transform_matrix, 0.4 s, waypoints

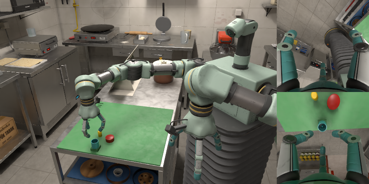R 657 -275 133, -1 0 -100, -21 98 0, 58, tips 0 -38 146, 32 18 146, -32 18 146. L 493 230 303, 0 0 -100, 35 -94 0, 142, tips 0 82 146, 71 -41 147, -71 -41 147. Base. Camera 883 589 779, -43 -77 -46, -86 50 -3
right matrix: -0.979 -0.205 -0.005 0.657 -0.205 0.979 0.000 -0.275 0.005 0.001 -1.000 0.133; gripper: 0.058; thumb: 0.000 -0.038 0.146; index: 0.032 0.018 0.146; middle: -0.032 0.018 0.146
left matrix: 0.937 0.349 0.004 0.493 0.349 -0.937 0.004 0.230 0.005 -0.002 -1.000 0.303; gripper: 0.142; thumb: 0.000 0.082 0.146; index: 0.071 -0.041 0.147; middle: -0.071 -0.041 0.147
base: 0.000 0.000 0.000

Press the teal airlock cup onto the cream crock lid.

right matrix: -0.971 -0.238 -0.004 0.661 -0.238 0.971 0.001 -0.273 0.004 0.002 -1.000 0.103; gripper: 0.060; index: 0.033 0.018 0.146; middle: -0.033 0.018 0.146
left index: 0.070 -0.041 0.147; middle: -0.070 -0.041 0.147
